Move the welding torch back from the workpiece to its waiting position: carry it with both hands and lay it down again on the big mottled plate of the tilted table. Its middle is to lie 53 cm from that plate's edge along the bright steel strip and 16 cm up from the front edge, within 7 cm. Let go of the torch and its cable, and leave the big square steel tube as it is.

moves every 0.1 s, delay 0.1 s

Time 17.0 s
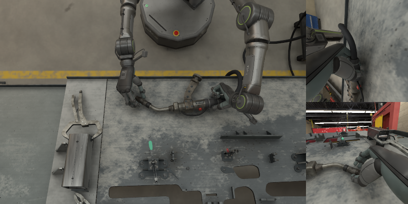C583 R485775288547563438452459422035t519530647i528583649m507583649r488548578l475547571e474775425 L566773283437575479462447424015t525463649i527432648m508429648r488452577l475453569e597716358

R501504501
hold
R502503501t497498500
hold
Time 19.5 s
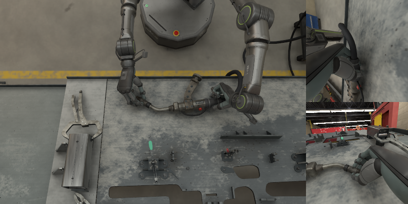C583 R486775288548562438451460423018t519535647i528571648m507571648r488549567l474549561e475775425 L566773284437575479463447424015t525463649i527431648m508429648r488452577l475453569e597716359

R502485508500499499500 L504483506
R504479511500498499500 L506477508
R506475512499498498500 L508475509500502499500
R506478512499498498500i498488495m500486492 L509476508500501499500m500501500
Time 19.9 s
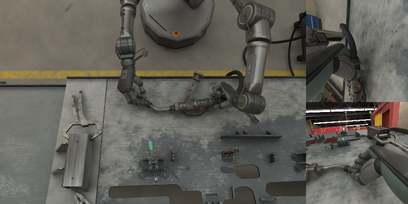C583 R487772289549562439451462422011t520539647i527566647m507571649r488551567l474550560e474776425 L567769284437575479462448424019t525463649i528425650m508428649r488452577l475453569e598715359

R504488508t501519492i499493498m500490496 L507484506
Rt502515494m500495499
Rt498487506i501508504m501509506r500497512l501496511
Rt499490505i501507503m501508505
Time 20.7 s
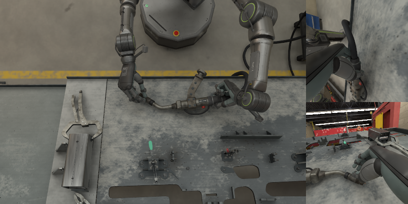C583 R489768291551561439452462421008t518543648i529570649m508569649r488548577l474546570e473776425 L569766285438575479463448423021t524463649i528424650m508425650r488452577l475453569e600714360

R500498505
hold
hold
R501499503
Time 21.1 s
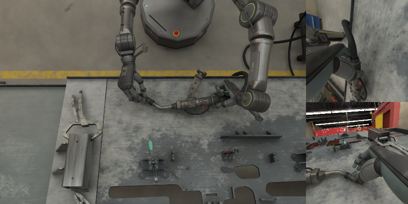C583 R488768292551561439452462421009t518543648i529570649m507569649r488548579l474546571e473777425 L569766285438575479463448423021t524463649i528424650m508425650r488452577l475453569e600714360

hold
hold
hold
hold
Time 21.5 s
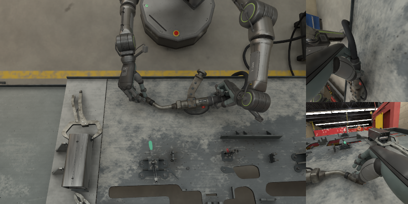C583 R489768291551561439452462421009t518543648i529570649m507569649r488548579l474546571e473777425 L569766285438575479463448423021t524463649i528424650m508425650r488452577l475453569e600714360

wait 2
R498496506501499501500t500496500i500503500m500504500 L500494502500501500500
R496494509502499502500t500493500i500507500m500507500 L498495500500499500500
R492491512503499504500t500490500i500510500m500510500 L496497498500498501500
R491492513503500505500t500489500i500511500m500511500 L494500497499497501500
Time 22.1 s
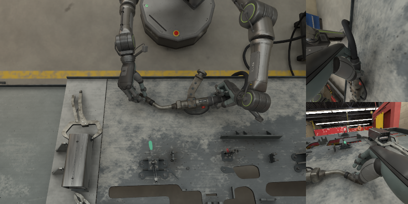C583 R488767292551562440452462421015t518539648i529572649m507572649r488548579l474546571e472776425 L569766285437575479464448423021t524463649i528424650m508424650r488452577l475453569e600714360

R490493513504500505500t500488500i500511500m500511500 L493503496499496501500
R491496512504499505500t500491500i500508500m500509500 L494506496500496501500
R492497510504499504500m500505500 L495507496500496500500
R494499508503499504500 L496506497500497500500
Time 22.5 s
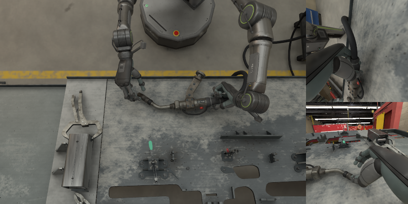C583 R485766296547567443455463419042t517526648i529586649m507586649r488548579l474546571e470777426 L567768283437574475469447421020t520462649i529424650m508423651r488452577l475453569e599715359

R495500506 L496504498
R497500505501500502500 L497502499
hold
R499500502
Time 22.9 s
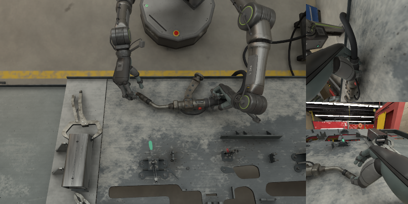C583 R483766298545571445457464418045t517524648i529587649m507588649r488548579l474546571e469776426 L566771282437573473472447420018t518460648i528426650m508424651r488452577l475453569e598716358

hold
hold
hold
hold
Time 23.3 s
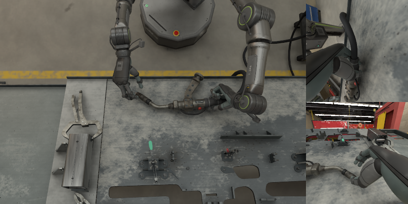C583 R483766298545571445457464417046t517524648i529587649m507588649r488548579l474546571e469776426 L566771282437573473472447420017t518460648i528426649m508424651r488452577l475453569e598716358

hold
hold
R500499501
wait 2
R500499501
hold
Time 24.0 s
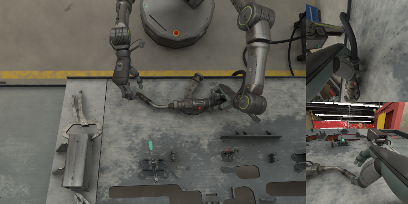C583 R482766297545571445457464417046t517524648i529587649m507588649r488548579l474546571e469775426 L566771282438573473472447420017t518460648i528426649m508424651r488452577l475453569e598716358

hold
hold
L498499500500498500500t499501500i500501500m499504499r500500501l500500501
L499498501501496499500t499507500i500495500m499497499
L499498501502494499500t499514500i500488500m500490499r500501502
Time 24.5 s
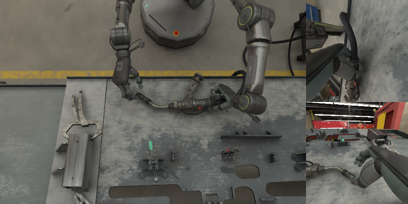C583 R482766297545571445457464417046t517524648i529587649m507588649r488548579l474546571e469775426 L566771282438573473473447420018t518461648i528426649m508424651r488452577l475453570e598716358

L500498502503492498500t500515499i500486500m500489498l500501501
L500498503504490498500i500485500m500490498
L501499503505489498500t500505500i501488501m500495500
R501499502 L502500503505488498500i501491501m500499500
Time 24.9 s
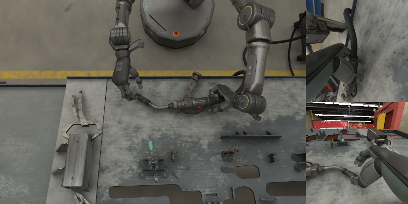C583 R482766297545571445456464418046t517524648i529587649m507588649r488548579l474546571e469775426 L566771281442576469480450415046t518476648i527413648m508411649r488453579l475454571e598716359

L502501502505487498500i502494501
R500499502 L502501502505487498500
L502501502505488498500
L502501502504491498500i502496501m500503499
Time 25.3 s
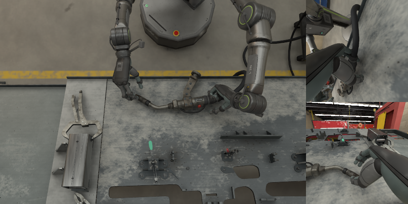C583 R483766297545571445457464417046t517524648i529587649m507588649r488548579l474546571e469775426 L567772282449579466492456410050t517477648i528410649m508409649r488453579l475454571e599716359

L501501502503493499500
Li502497501m500504499
R501499502
Li502497502m499505500
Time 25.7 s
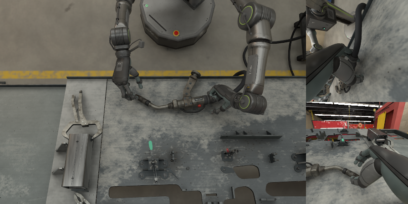C583 R482766297545571445457464417046t517524648i529587649m507588649r488548579l474546571e469775426 L567772282452580465499459409049t517477648i528411649m508409649r488453579l475454571e599716359

hold
Lm499505499
Lm499505498
hold
L500500501t500496500i501500500m500503499
L500500502t500492500i500501500m500502500
L500499503499501499500t500489500
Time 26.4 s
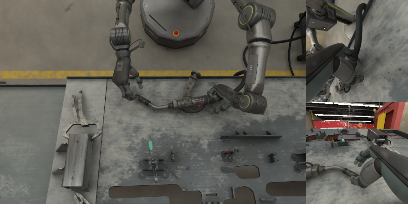C583 R482766297545571445457464417046t517524648i529587649m507588649r488548579l474546571e469775426 L567772282452581465499459409046t517475648i528412649m508410650r488453579l475454571e599716359

L500499504499502499500t500489499m500501499
L499499505t500489500m500501499
L499499506500502499500t501498499i500502500m500504499r500499499
L499499506t501491497i500507499m500509498r500499497l500499498
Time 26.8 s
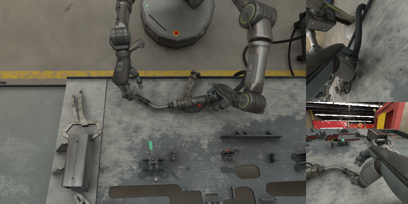C583 R482766297545571445457464417046t517524648i529587649m507588649r488548579l474546571e469775426 L567772283453581465497459409033t518462648i528413649m508410649r488453579l475454571e600715360

L499499506500502499500t502481492i499513497m499515496r500500496l501500497
L499498505500502500500t503473489i499516496m499517494r500500496l501499497
L500497505500503500500t502480492r500500497l501499497
L499494506500503500500t501488495i499512498m499515495r500500497l501499497
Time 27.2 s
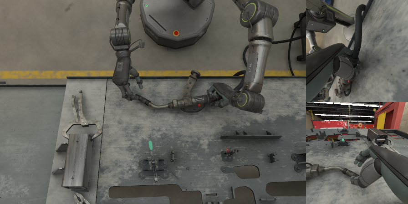C583 R483766297545571446457464417046t517524648i529587649m507588649r488548579l474546571e469775426 L567773284453581466495459409003t520442640i527423647m507419648r488452575l475453568e600714360

L499491508499504499500t500494498i499510498m499513496r500500497l500499497
L498486510497504499500t500493497i499510498m499512496r500500497l500500497
L498481511496505499500t500491497i499510498m500512497r500499497l500500497
L498477512495506499500t500490496i499510498m500513496r500499497l500499497
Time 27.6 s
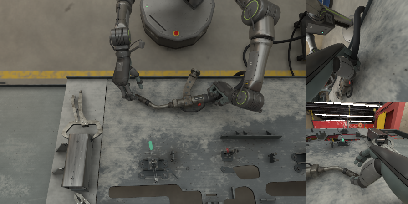C583 R483766297545571446457464417046t517524648i529587649m507588649r488548579l474546571e469775426 L567772286452581466491457410000t522440640i527427646m507424647r489452571l475452564e602712362

L498474512495507499500t500488495i499511497r499499497
L498470513495508499500t499487494i499512497m499513495r499499498l500499498
L498469513495508499500m498514494r499499498l500499499
L498470513495508499500i499512497r500498499l500499499
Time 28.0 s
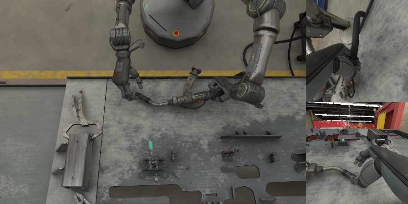C583 R482766297545571446457464417046t517524648i529587649m507588649r488548579l474546571e469775426 L566766289451580464484452414000t523441642i527428647m509425649r488451568l474451561e605708366

L498473513495508499500t499487494m498514494r500498499
L499476511496507500500t499489495i499510497m499513494
L499480509497505500500t499492496
L499485507t499493498i499509498m498512495
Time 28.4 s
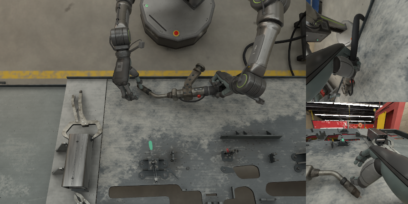C583 R482766297545571446457464417046t517524648i529587649m507588649r488548579l474546571e469775426 L566759292450578462477446419000t522440642i527428648m509425649r488449567l474450561e608704371

Lt498495498i499508498m498511495
L500491504501502501500t498496498
Lt498497499i500507498m499511496
Lt498499500i500506499m499510496
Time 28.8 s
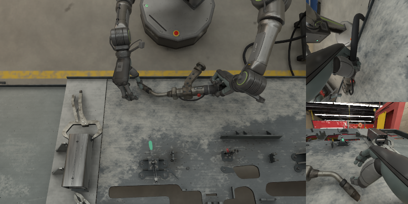C583 R482766297545571446457464417046t517524648i529587649m507588649r488548579l474546571e469775426 L566758292450578462477446419000t521441642i527428648m508424650r488449567l474450561e608703371

Lt498499500
Lt498500500i499505499m498509496
Lt498501501m498508497
Lt498503501i500503499m498507497
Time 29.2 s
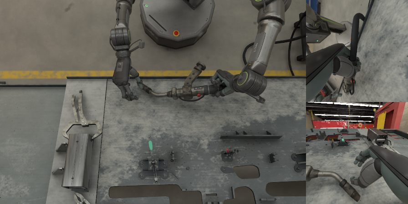C583 R483766297545571446457464417046t517524648i529587649m507588649r488548579l474546571e469775426 L566758292450578462477446419000t521442644i527428649m508424650r488449567l474450561e608703371

R500498504t500502500i500499500m500498500 Lt498504501m499507497
R502498510501500500500t501504500m500499500 L500493504t498504501i500502499m499507497
R504497518503500501500t501508499i499496499m500496499r500500498l501501498 Lt498503501i500502500
R506498526506501501500t500501500i500499500m500499500r499500500l501500500 Lt499499500i500503499m499510496
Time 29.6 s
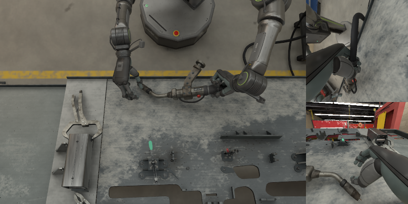C583 R483766298545571446457464417042t518527648i529586649m507586649r488548579l474546571e469776426 L565757292449578462476446420004t520447645i528428648m509421651r488449567l474450561e608703371

R508500529508501501500t500498500r500500501 Lt500496499i499505499m499512495
R511508525511502502500r500500501
R512515518512502502500 Lt500497499
R512521507510501502500 Lt499499500i500504499m498511496
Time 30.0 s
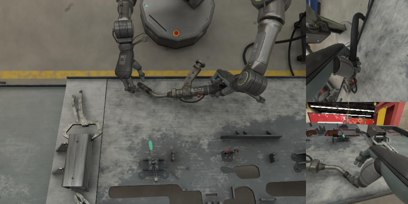C583 R485768306542577452455472415041t518526648i528585649m507585649r488548579l475546571e469783426 L565757292449577462476445420003t519445645i528428648m509421651r488449567l474450561e608703371

R510523499 Lt499500500m498510496
R508522494 Li500503499
R506519493500500500500 Lt499501500i500503500
R505513495 Li500502500m499509496
